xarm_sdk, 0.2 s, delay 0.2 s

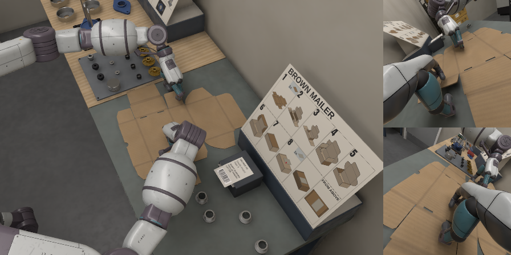R 763 -64 4, 0 -1 -100, 6 100 -1, 30, tips 24 23 134, 24 93 136, 9 55 93. L 873 170 17, 1 -17 -99, -10 98 -17, 29, tips 24 -24 133, 24 -93 135, 8 -54 93. Base. Camera 488 -785 1201, 26 53 -81, 90 -44 0
right.set_servo_cartesian([763.3, -64.1, 4.4, -179.7, 0.3, 176.5])
right.set_gripper_position(217)
right.move_thumb(24.2, 23.2, 134.4)
right.move_index(24.3, 93.2, 136.3)
right.move_middle(8.8, 54.5, 93.3)
left.set_servo_cartesian([873.3, 169.8, 17.5, -170.1, -0.5, -174.1])
left.set_gripper_position(207)
left.move_thumb(24.3, -24.2, 132.9)
left.move_index(24.4, -92.7, 134.8)
left.move_middle(8.3, -54.3, 92.7)
base.move(0.0, 0.0, 0.0)

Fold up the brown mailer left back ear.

right.set_servo_cartesian([763.0, -66.4, -10.9, -177.8, 0.2, 176.5])
right.set_gripper_position(247)
right.move_thumb(24.1, 22.9, 134.4)
right.move_index(22.3, 101.2, 141.3)
right.move_middle(8.8, 53.7, 92.7)
left.set_servo_cartesian([874.1, 149.3, 3.5, -170.1, -0.5, -174.1])
left.set_gripper_position(208)
left.move_thumb(24.2, -24.1, 132.9)
left.move_index(24.4, -92.8, 134.8)
left.move_middle(8.3, -53.9, 93.2)
